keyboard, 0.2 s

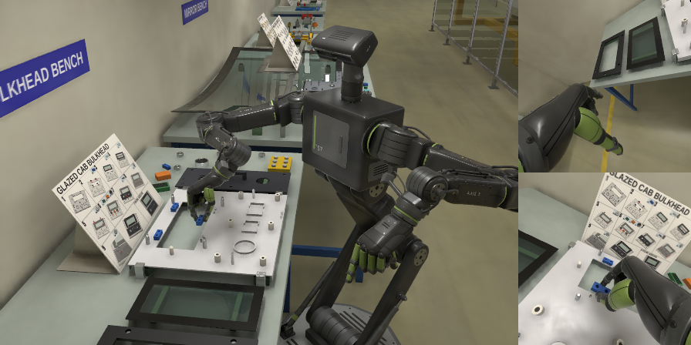R -184 728 1219, -4 96 -27, -99 0 15, 4, tips 17 33 124, 16 58 125, 6 45 62, -10 43 56, -22 41 51. L 236 651 851, 0 100 0, 91 0 41, 71, tips 15 13 123, 16 -104 124, 6 -43 74, -10 -40 66, -21 -39 60. Base. Camera 846, -1 43 90, 100 1 0

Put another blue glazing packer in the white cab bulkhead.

R> f31 w1 x4
